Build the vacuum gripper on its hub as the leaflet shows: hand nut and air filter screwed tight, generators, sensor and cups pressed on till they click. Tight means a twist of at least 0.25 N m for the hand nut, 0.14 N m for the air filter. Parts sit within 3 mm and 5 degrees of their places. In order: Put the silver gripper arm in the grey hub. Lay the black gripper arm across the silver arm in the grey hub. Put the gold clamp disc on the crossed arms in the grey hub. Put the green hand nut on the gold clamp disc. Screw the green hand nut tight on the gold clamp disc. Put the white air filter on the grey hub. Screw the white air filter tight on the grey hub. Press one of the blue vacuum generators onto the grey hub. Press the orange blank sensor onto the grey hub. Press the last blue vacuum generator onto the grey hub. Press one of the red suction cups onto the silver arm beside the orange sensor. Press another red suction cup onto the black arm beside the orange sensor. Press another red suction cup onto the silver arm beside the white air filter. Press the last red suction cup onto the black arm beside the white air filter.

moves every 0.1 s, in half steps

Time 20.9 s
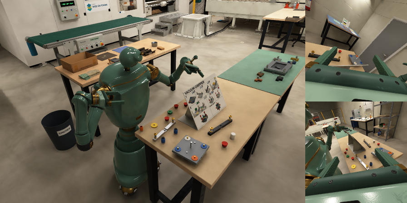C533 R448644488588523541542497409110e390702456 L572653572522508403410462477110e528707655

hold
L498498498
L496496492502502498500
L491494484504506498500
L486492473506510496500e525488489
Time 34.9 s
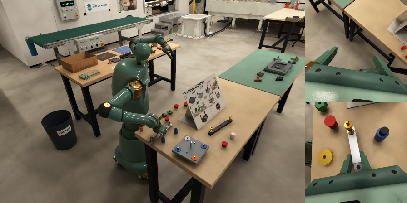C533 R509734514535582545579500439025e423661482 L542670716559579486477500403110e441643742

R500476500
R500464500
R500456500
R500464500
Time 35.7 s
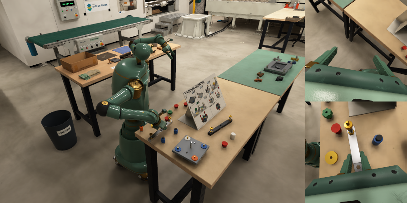C533 R509726514535582545579500439025e421659484 L542670716559579486477500403110e441643742

R525464477
R544460457e533512482
R561462442e551516473
R572466434e564514470
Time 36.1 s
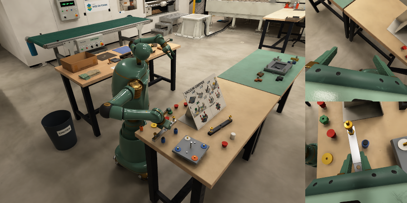C533 R518718506534582546579501439025e427661480 L542670716560579486477500403110e441643742

R574468430e575514472
R574470430
R576470430
R576470430
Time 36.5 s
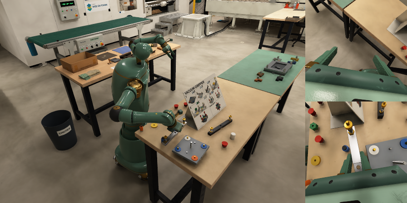C533 R534712491534582546579501439025e443664475 L542670716560579486477500403110e441643742

R574470430
R572472430498500500500
R566478436
R553488449
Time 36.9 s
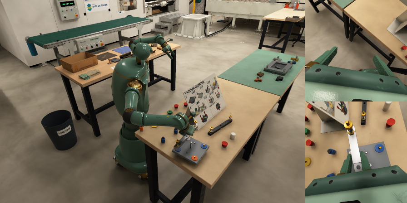C533 R550706476534582546580501440025e462667474 L542670716559579486477500403110e441643742

R538498464
R521506481498500498500
R506510492
hold
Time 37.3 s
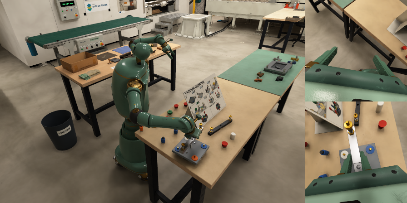C533 R556707471534582546580500440025e470668474 L542670716559579486477500403110e441643742

R498500500
hold
hold
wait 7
R498498502
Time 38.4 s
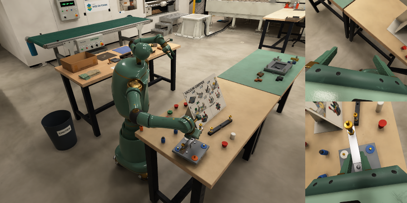C533 R555708471535582546580500440025e470668474 L542670716559579486477500403110e441643742

R498500502
R498502502500500502500
R498504500
R498508500
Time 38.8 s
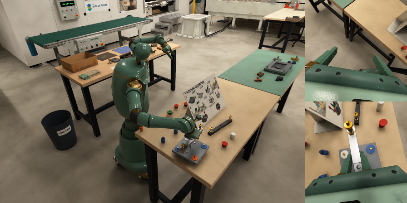C533 R555708471534582546580501440025e470668474 L542670716559579486477500403110e441643742

R498510500
R498510500
R498510500
R498510500
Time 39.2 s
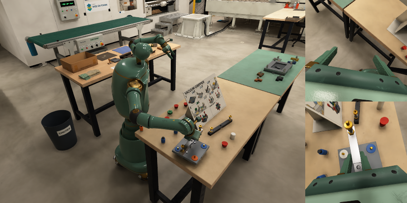C533 R555711471534582546580501440025e469669474 L542670716559579486477500403110e441643742

R498510500
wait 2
R500498500
hold
R500500500
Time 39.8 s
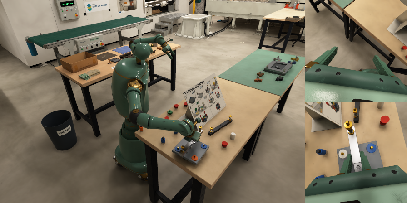C533 R555713471534582546580501440025e469669474 L542670716559579486477500403110e441643742

R498512500
R498526500
R500536500
R500538500
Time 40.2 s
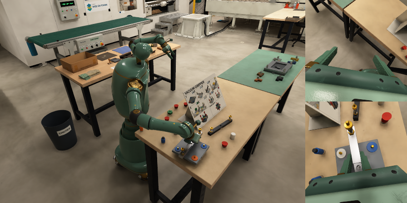C533 R555718471534582546580501440025e470670474 L542670716559579486477500403110e441643742

R498532500
R498522500
R498512500498500500500
hold
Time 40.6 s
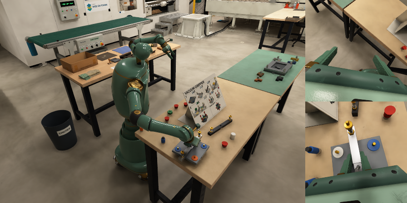C533 R555723471534582546580501440025e470671474 L542670716559579486477500403110e441643742

hold
hold
R500502500500500500523
hold
hold
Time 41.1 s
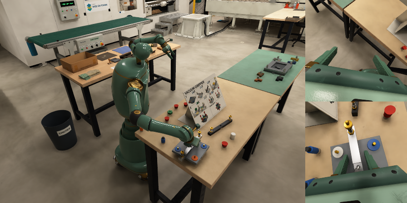C533 R555724471534582546580500439048e470671474 L542670716559579486477500403110e441643742

hold
R500484502
R500462502
R506436506500504500500
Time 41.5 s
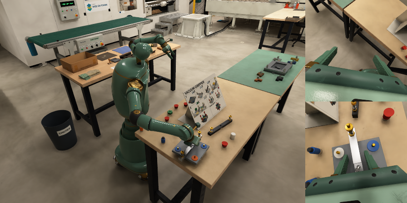C533 R555720472534582546580500439048e469671474 L542670716559579486477500403110e441643742

R517416517502506500500
R534416532502506498500
R555432549502508498500
R570458564502508498500
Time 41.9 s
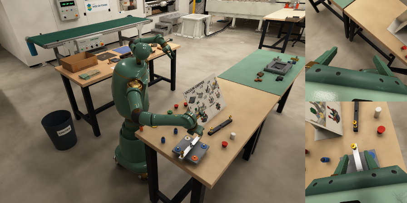C533 R563704478537581544576500435048e473669475 L541670716560579486477500403110e441643742

R580482572502508498500
R582500573502510498500
R582514573502512498500
R580522574502512496500e557510521
